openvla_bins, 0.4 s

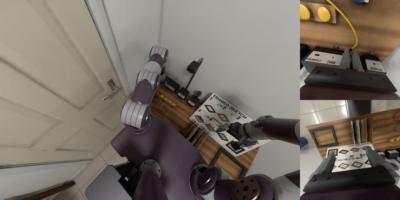R 403 191 569, 0 45 90, -74 -60 30, 94. L 115 -145 1047, 15 30 94, -73 -61 31, 10. Base. Camera 928, 0 -44 -90

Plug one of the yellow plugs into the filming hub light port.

128 128 128 128 128 128 255 130 126 129 128 128 128 1 128 128 128
